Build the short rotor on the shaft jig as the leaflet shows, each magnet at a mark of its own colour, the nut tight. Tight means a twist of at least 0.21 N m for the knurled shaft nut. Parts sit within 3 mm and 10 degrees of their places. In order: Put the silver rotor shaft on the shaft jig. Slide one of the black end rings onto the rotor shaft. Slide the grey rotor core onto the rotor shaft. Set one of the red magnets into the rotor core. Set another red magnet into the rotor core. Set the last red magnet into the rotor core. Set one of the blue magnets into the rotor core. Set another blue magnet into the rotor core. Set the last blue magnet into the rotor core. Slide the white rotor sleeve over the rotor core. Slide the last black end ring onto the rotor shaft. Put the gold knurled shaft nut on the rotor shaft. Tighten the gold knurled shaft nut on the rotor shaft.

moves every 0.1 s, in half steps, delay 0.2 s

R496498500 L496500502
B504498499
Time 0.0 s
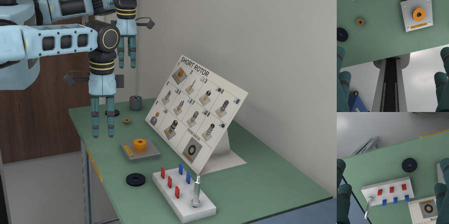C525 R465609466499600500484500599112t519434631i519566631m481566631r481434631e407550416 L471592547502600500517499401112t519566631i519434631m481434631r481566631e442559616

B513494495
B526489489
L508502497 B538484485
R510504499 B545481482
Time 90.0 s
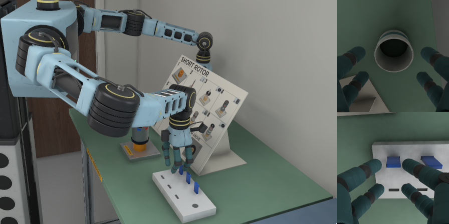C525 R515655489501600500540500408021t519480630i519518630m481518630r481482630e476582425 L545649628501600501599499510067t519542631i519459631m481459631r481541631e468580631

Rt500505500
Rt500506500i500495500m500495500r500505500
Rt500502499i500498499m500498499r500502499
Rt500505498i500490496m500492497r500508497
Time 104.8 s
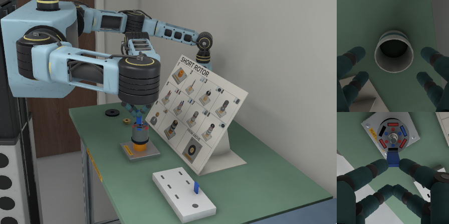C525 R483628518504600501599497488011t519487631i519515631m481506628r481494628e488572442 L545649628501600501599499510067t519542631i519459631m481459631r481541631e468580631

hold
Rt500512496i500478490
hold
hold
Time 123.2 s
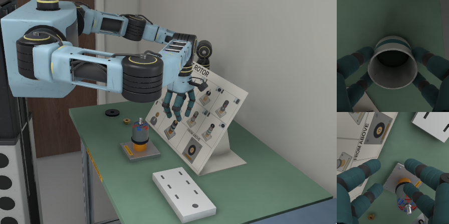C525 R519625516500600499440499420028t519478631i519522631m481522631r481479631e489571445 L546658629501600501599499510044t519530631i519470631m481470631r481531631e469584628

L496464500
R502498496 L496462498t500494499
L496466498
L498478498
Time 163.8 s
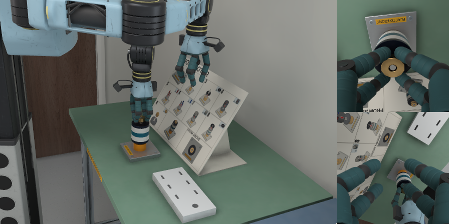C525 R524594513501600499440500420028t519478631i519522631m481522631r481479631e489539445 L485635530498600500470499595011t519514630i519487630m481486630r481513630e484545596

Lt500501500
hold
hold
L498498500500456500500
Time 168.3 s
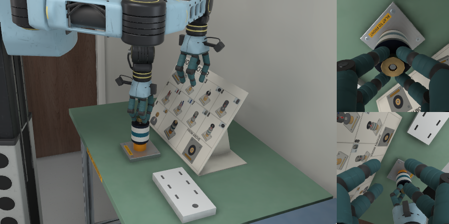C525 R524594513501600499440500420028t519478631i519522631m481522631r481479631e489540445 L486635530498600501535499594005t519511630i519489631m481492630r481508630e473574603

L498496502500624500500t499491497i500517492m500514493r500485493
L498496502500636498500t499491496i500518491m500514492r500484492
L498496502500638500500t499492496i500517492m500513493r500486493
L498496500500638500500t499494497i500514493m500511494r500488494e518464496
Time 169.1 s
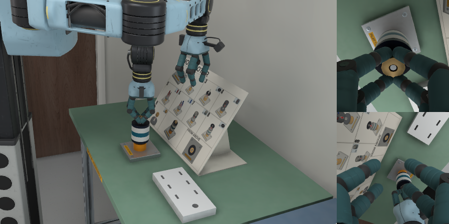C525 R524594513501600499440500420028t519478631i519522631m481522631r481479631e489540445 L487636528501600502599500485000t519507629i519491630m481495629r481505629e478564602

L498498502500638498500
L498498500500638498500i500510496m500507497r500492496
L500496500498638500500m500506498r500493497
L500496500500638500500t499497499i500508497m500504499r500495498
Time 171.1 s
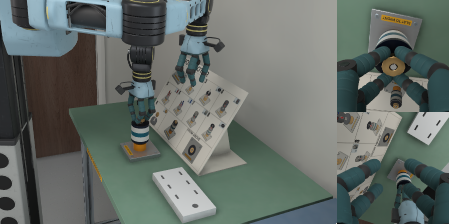C525 R524594513501600499440500420028t519478631i519522631m481522631r481479631e489540445 L485636530498600500461499592004t519510631i519489631m481493631r481508630e484544595

Lt499510500i500491500m500488501r500512501
Lt499509500i500492500m500489501r500512501
Lt500505500m500493500
Lm500497500r500503500
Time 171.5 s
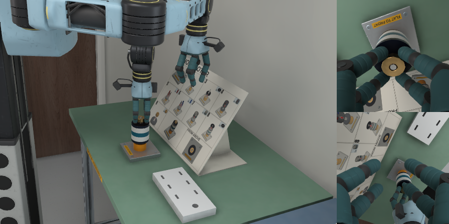C525 R524594513501600499440500420028t519478631i519522631m481522631r481479631e489540445 L485636530498600501491499600018t518517631i519483631m481484631r481516631e484544595

hold
L498500500500492500500
L498500500500454500500
L498500500500410500500
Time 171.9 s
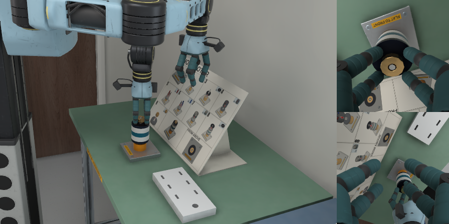C525 R524594513501600499440500420028t519478631i519522631m481522631r481479631e489540445 L485636530498600501491499600024t519520631i519480631m481480631r481520631e484544595

L498500502500376500500
L498500502500364500500e498510504
L498498502500362500500
L496498500500362500500
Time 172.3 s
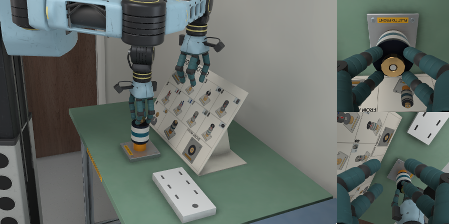C525 R524594513501600499440500420028t519478631i519522631m481522631r481479631e489540445 L484636530498600500442499581024t519520631i519480631m481480631r481520631e484546596

L496498500500362500500
L496500500500362500500
L498500502500362498500
L498500500500362498500
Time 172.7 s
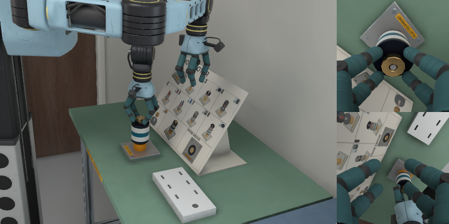C525 R524594513501600499440500420028t519478631i519522631m481522631r481479631e489540445 L484636528498600499401498511024t519520631i519480631m481480631r481520631e483548597

L498498502502362500500
L498498500500362500500
L498498500500362500500
L498500500500362498500
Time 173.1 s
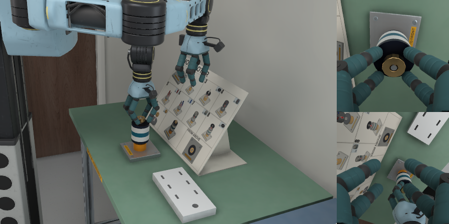C525 R524594513501600499440500420028t519478631i519522631m481522631r481479631e489540445 L484636527500600498425499434024t519520631i519480631m481480631r481520631e482552599

L496500502500362500500
L496500500500362500500
L496500500500362500500
L498500500502362500500
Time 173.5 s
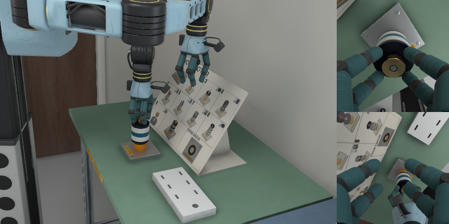C525 R524594513501600499440500420028t519478631i519522631m481522631r481479631e489540445 L486636527501600499498499400024t519520631i519480631m481480631r481520631e481556601

L498500502502362500500
L498498500500362500500
L498498500500362500500
L496500500500362500500e490522503
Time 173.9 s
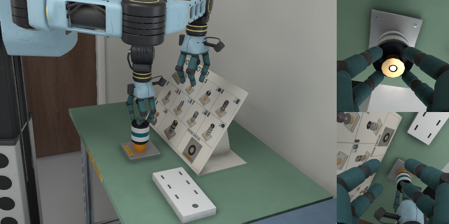C525 R524594513501600499440500420028t519478631i519522631m481522631r481479631e489540445 L487636527501600501573500431024t519520631i519480631m481480631r481520631e479561602

L498500500500362500500
L498500500502362500500
L498500500502362500500
L498498500500362500500
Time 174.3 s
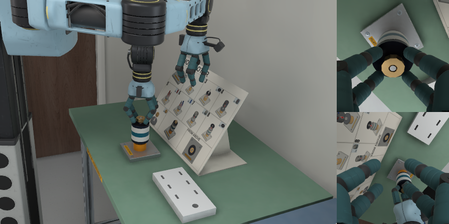C525 R524594513501600499440500420028t519478631i519522631m481522631r481479631e489540445 L487636529500600501600500507024t519520631i519480631m481480631r481520631e477566603

L498500500500362500500
L498500500500368500500
L498500500500408500500
L498500500500452498500
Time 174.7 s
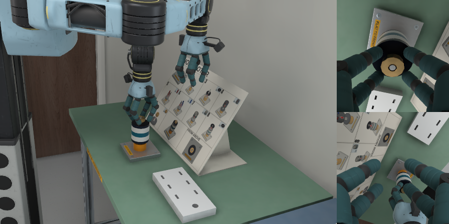C525 R524594513501600499440500420028t519478631i519522631m481522631r481479631e489540445 L486636530499600501562500579024t519520631i519480631m481480631r481520631e474572603

hold
Lt500495500i500505500m500506500r500494500
hold
Lt500495500i500505500m500506500
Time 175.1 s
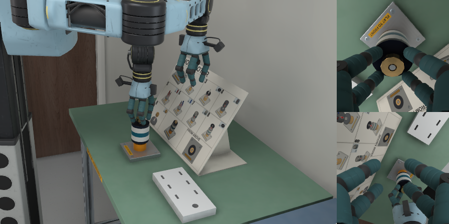C525 R524594513501600499440500420028t519478631i519522631m481522631r481479631e489540445 L486636530499600501535499594024t519520631i519480631m481480631r481520631e473573603

Lt500495500i500505500m500506500r500494500
Lt500495500i500505500m500505500r500494500
Lt500495500i500505500
Lt500495498i500508497m500509496r500492496
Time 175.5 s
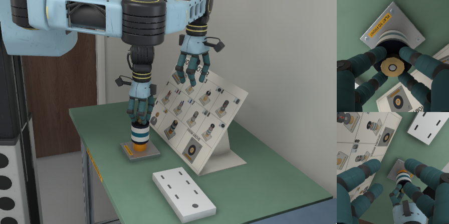C525 R524594513501600499440500420028t519478631i519522631m481522631r481479631e489540445 L486636530499600501535499594012t519514631i519486631m481487631r481513631e473573603

Lt500489494i500517491m500518490r500483491
L498498500500508500500t500488493i500520489m500521488r500480489
L498496500500546500500t500491495i500517491m500515492r500485492
L498496500500590500500t499490496i500518491m500516492r500484492
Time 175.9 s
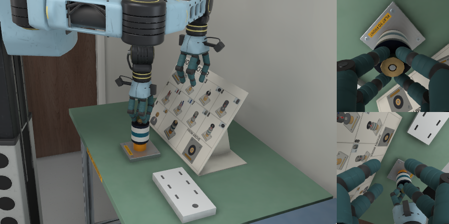C525 R524594513501600499440500420028t519478631i519522631m481522631r481479631e489540445 L486636530499600501535499594003t519509629i519490630m481494629r481507629e473573603

L498496502500622500500t499489495i500521489m500519490r500481489
L498494502500634500500r500482490
L498496502500638500500t499490496i500519490m500516491r500483491
L498496502500638500500t499492496i500518491m500514492r500485492
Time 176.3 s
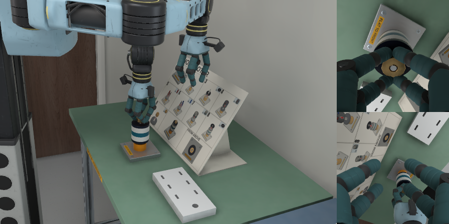C525 R524594513501600499440500420028t519478631i519522631m481522631r481479631e489540445 L487636529499600502577499563000t519507628i519492629m481497628r481505628e475569603

L498496502500638500500t499493498i500516493m500512494r500487494
L498496502500638500500t499494498i500514494m500510495r500489495
L498496502500640500500t499495498i500513494m500509496r500490495e515464494
L500496502500640500500t499496498i500511495m500506497r500492496
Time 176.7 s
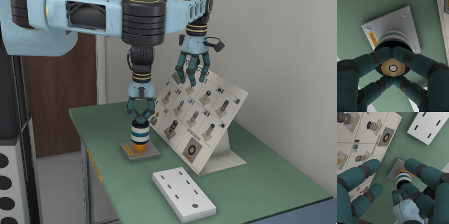C525 R524594513501600499440500420028t519478631i519522631m481522631r481479631e489540445 L487636528501600501599500486000t520506629i519492630m481497628r481505629e478564602

L500496502498638500500t499497499i500509497m500504498r500494498
L498496502498638500500t499499500i500506498m500502499r500496499
L498498502498638500500i500505498m500501499r500497499
L498498502500638500500t499500500i500504498m500499500r500498499
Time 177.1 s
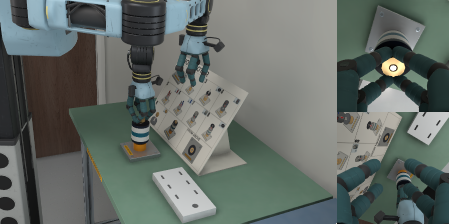C525 R524594513501600499440500420028t519478631i519522631m481522631r481479631e489540445 L486636527501600500556500417000t520507629i519491630m481496629r481506629e480559601

L498498502500638498500i500503499m500499500r500499500
L498498502500638498500t499500500i500502499m500498501r500501500
L498498502500638500500t499500500m500498501
L498498500500638500500r500501500
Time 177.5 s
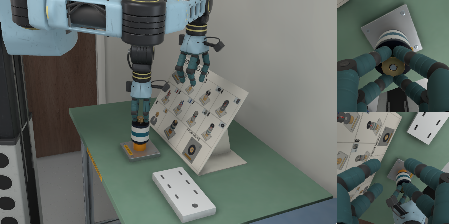C525 R524594513501600499440500420028t519478631i519522631m481522631r481479631e489540445 L485636527501600499476499403002t520508630i519490631m481495629r481506630e482554600

L498498500500638500500t499501501i500502500m500497501
L498498500500640500500
L498498500500640500500t499500500
L498498500500638500500m500499501
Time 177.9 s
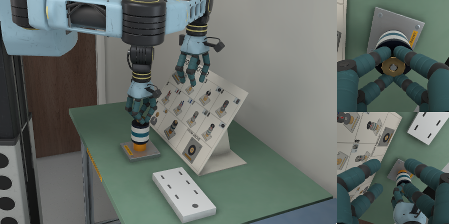C525 R524594513501600499440500420028t519478631i519522631m481522631r481479631e489540445 L484636527500600498412499452003t520509631i519490631m481495630r481507630e483550598

L498498500500638502500
L498498502500638502500i500502499m500497501r500502501
L496498500500638500500
L496496502500638500500
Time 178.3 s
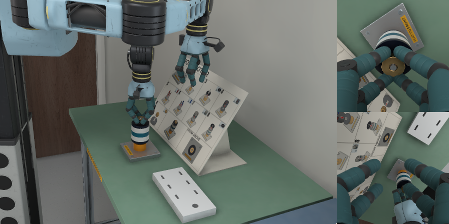C525 R524594513501600499440500420028t519478631i519522631m481522631r481479631e489540445 L484636529499600499406499533003t520509630i519490631m481495630r481507630e483547597

L496496500500638500500e503480490
L496498500500632500500t499501501i500501500
L498498500500592500500t499503501i500499500m500495501r500504501
L496500502500548500500t499508501i500494500m500490501r500509501
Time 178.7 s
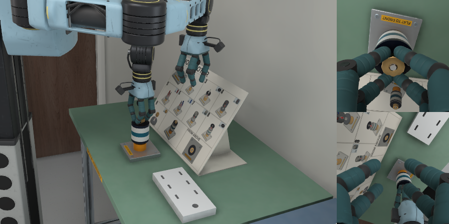C525 R524594513501600499440500420028t519478631i519522631m481522631r481479631e489539445 L484636530498600500461499592003t520509630i519490631m481494630r481507630e484544595

Lt499511500i500491500m500487501r500512501
Lt499510500i500491500m500488501r500512501
Li500494500m500493500r500509500
L498500500t500502500m500497500r500503500
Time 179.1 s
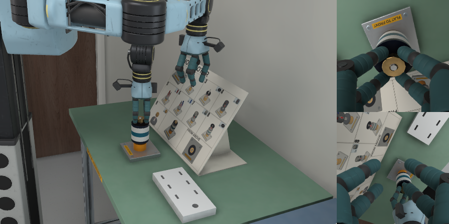C525 R524594513501600499440500420028t519478631i519522631m481522631r481479631e489539445 L485636530498600501490499600017t519517631i519484631m481484631r481515631e484543595

hold
L498500500500492500500
L498498500500454500500
L498498500500410500500
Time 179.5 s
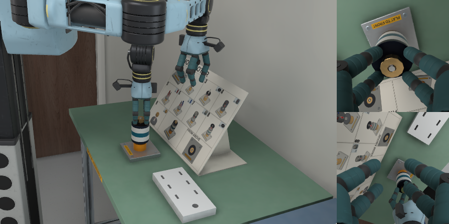C525 R524594513501600499440500420028t519478631i519522631m481522631r481479631e489539445 L485636530498600501490499600025t519521631i519480632m481480631r481521631e484544595

L498498502500378500500
L498500502500366500500
L498500502500362500500
L498500500500362498500e498512504
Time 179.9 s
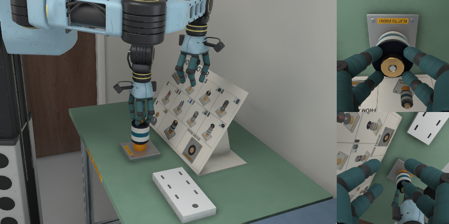C525 R524594513501600499440500420028t519478631i519522631m481522631r481479631e489539445 L484636530498600500442499581025t519521631i519479632m481480631r481520631e484546596

L498498500500362498500
L498498500500362500500
L498498500500362500500
L498500500500362500500
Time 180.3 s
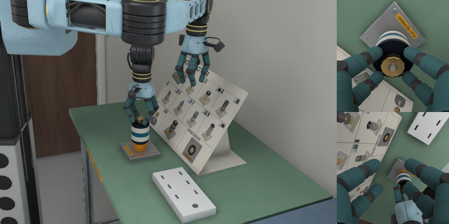C525 R524594513501600499440500420028t519478631i519522631m481522631r481479631e489539445 L484636528499600498401499512025t519521631i519479632m481480631r481520631e483548597

L496500502500362500500
L496500500500362500500
L496500500500362500500
L498500500500362500500
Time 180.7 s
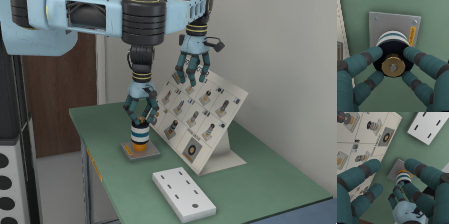C525 R524594513501600499440500420028t519478631i519522631m481522631r481479631e489539445 L484636527500600498425499434025t519521631i519479632m481480631r481520631e482552599

L498500500500362500500
L498500500502362500500
L496500500502362500500
L498498500500362500500e493522505
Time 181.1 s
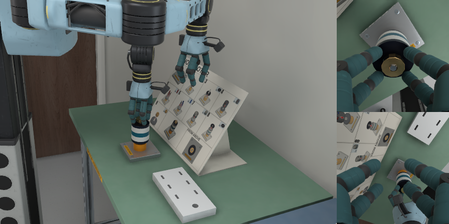C525 R524594513501600499440500420028t519478631i519522631m481522631r481479631e489539445 L486636526501600499498499400025t519521631i519479632m481480631r481520631e481557601

L498500502500362500500
L500500502500362500500
L498500502502362500500
L496500500502362500500
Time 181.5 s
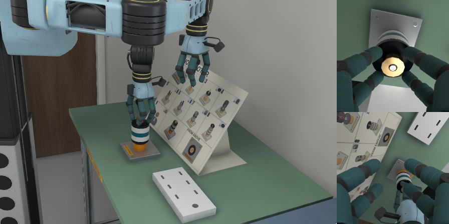C525 R524594513501600499440500420028t519478631i519522631m481522631r481479631e489540445 L487636527501600500572499431025t519521631i519479632m481480631r481520631e479561602

L496500500502362500500
L496500500500362500500
L498500500500362498500
L498500502500362498500
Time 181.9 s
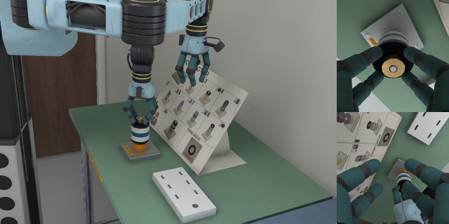C525 R524594513501600499440500420028t519478631i519522631m481522631r481479631e489539445 L487636529500600502600500507025t519521631i519479632m481480631r481520631e477567603

L498498500500362500500e484528502
L498498500500370500500
L498498500500408500500
L498500500500452500500
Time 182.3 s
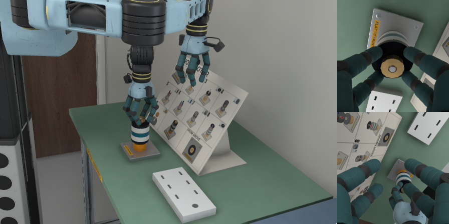C525 R524594513501600499440500420028t519478631i519522631m481522631r481479631e489539445 L486636530499600501562499578025t519521631i519479632m481480631r481520631e474572603

hold
Lt500495500i500506500m500505500r500494500
hold
Lt500495500i500506500m500505500r500494500
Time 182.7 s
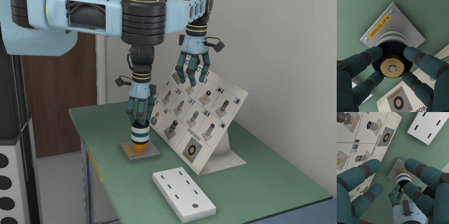C525 R524594513501600499440500420028t519478631i519522631m481522631r481479631e489539445 L486636530498600501535499594025t519520631i519480632m481480631r481520631e473573603

Lt500495500i500506500m500505500r500494500
Lt500495500i500506500m500505500r500495500
Lt500497500i500502500m500503500r500498500
Lt500495498i500509496m500508497r500491496
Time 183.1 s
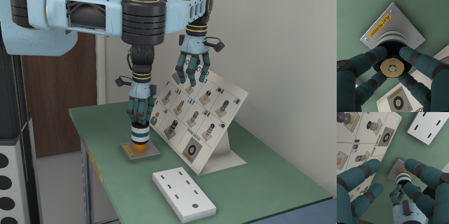C525 R524594513501600499440500420028t519478631i519522631m481522631r481479631e489539445 L486636530498600501535499594011t519514631i519487632m481486631r481513631e473573603

Lt500493497i500513494m500513495r500487494
L498498502500508500500t500495497i500510495m500510495r500490495
L498498500500546500500t500496498i500510495m500510495r500489495
L498498500500590500500
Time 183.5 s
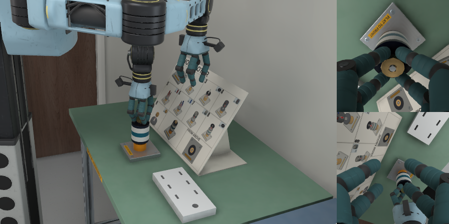C525 R524594513501600499440500420028t519478631i519522631m481522631r481479631e489539445 L486636530498600501536499593002t519509630i519491630m481490630r481510630e473573603

L498496500500622500500t500495498i500513494m500511495r500487494
L498496500500636500500t499492497i500516493m500514493r500483492
L498496502500638500500t499491496i500518491m500516492r500481491
L498496500498638500500t499491496m500516492r500481490
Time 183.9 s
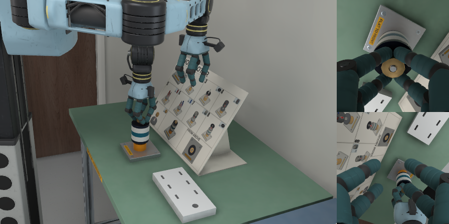C525 R524594513501600499440500420028t519478631i519522631m481522631r481479631e489539445 L486636529499600502578499563000t519508629i519492630m481492629r481509630e475569603

L498496502498638500500t499493497i500516492m500514493r500483492
L498496502498638500500i500515493m500513494r500485493
L498496502500638498500t499495498i500513494m500511495r500487494e517462492
L498496500500638498500i500512494m500510495r500488494
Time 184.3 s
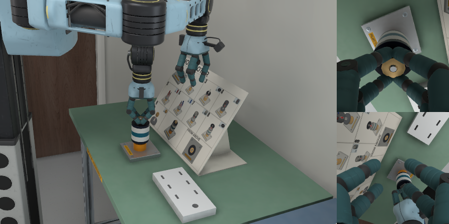C525 R524594513501600499440500420028t519478631i519522631m481522631r481479631e489539445 L487636528500600501599500485000t519506629i519493630m481493629r481507630e478564602

L498496500500638500500t499496499i500511495m500509496r500489495
L498496500500640500500i500510496r500490496
L498496502500640500500t499497499i500509496m500508497r500491496
L498496502500638500500i500508496m500507497r500492496
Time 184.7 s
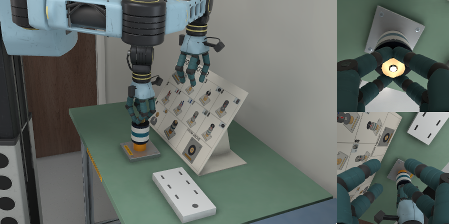C525 R524594513501600499440500420028t519478631i519522631m481522631r481479631e489540445 L486636527501600500556500417000t519507629i519493630m481493629r481507630e480558601

L498496500500638500500t499498499i500507497m500505498r500493497
L498496500500638500500t499499500i500505498m500504499r500495498
L498496500498638500500i500504498m500503499
L498496500498638500500t499500500m500503499r500496498
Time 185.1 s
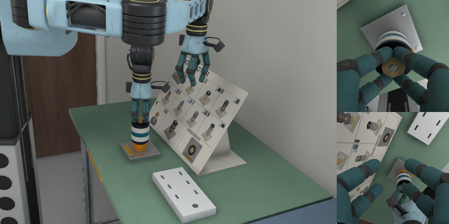C525 R524594513501600499440500420028t519478631i519522631m481522631r481479631e489540445 L485636527501600499476500403000t519507630i519492630m481492630r481508630e482554599

L498496500500638500500i500503499m500502499r500497499
L498496500500638500500t499500500i500502499m500501499r500498499
L498496500500638500500t499501500
L496498500500640500500i500502499r500498499
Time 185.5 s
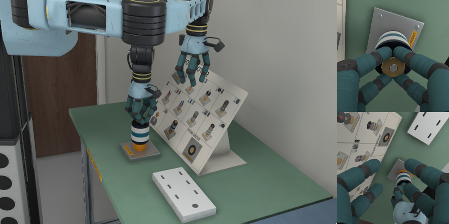C525 R524594513501600499440500420028t519478631i519522631m481522631r481479631e489540445 L484636527500600498412499453001t519508630i519491631m481492630r481509631e483550598

L496498502500640500500m500501500
L496496502500638500500t499499500i500504499m500502499r500496499
L498496502500638500500t499498500i500505498m500504499r500495498
L498496502500638500500i500506498m500505498r500494498
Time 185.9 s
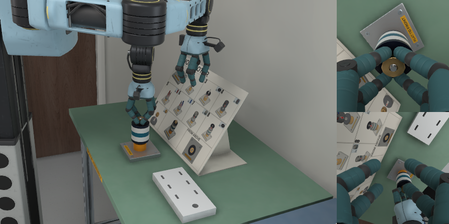C525 R524594513501600499440500420028t519478631i519522631m481522631r481479631e489540445 L484636529499600499406499534002t519508630i519491631m481491630r481509631e483547597

L498498502500638500500i500505498m500504499r500495498
L498498502500630500500t499499500i500504499m500503499r500496499
L498498502500592500500t499503500i500500499m500499499r500500499
L498500502500548500500t499508501i500494500m500493500r500506500
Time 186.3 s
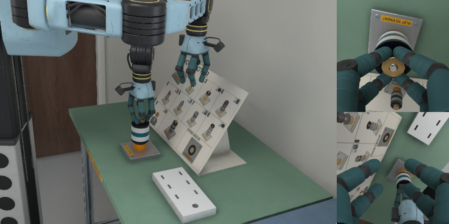C525 R524594513501600499440500420028t519478631i519522631m481522631r481479631e489540445 L484636530498600500461499592000t519508630i519491631m481492631r481509631e484544595

Lt499512501i500490500m500489501r500511500
Lt499512501i500489500m500489501r500511500
Lt500507500i500491500r500509500
Lt500502500i500496500r500504500
